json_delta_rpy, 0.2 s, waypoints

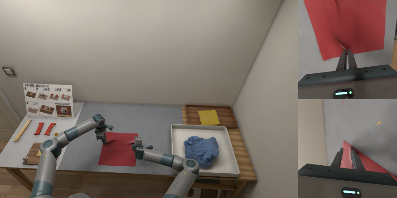R 753 -108 36, 77 22 -60, -61 -2 -79, 34. L 719 132 36, -5 -3 -100, -100 -1 5, 8. Base. Camera -101 -236 1349, 71 3 -70, 5 -100 2

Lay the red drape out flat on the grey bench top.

{"right": {"position": {"x": 0.1, "y": -0.1, "z": -0.1}, "rotation": {"roll": 0.0, "pitch": -0.1, "yaw": 0.0}}, "left": {"position": {"x": 2.1, "y": 0.3, "z": -0.1}, "rotation": {"roll": 0.0, "pitch": 0.0, "yaw": -0.3}, "grip": 0.04}, "base": {"forward": -0.1, "left": 0.0, "turn_left": 0.0}}
